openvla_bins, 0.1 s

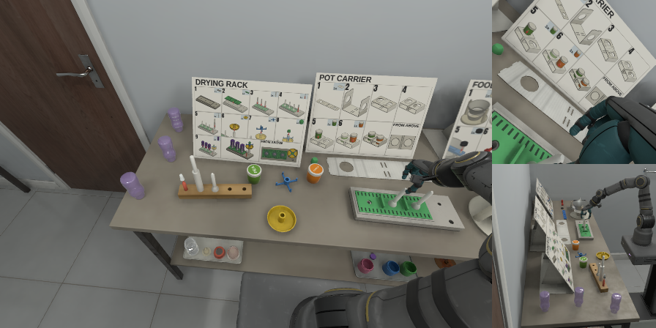R 462 56 650, -1 65 76, 24 -74 63, 25, tips 13 13 104, 13 66 105, 5 37 62. Base. Head 5 50. Camera 679, 0 -64 -77

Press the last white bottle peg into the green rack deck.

115 125 126 128 126 125 79 128 128 128 128 128 128 128 128 128 128 128 128 128 128
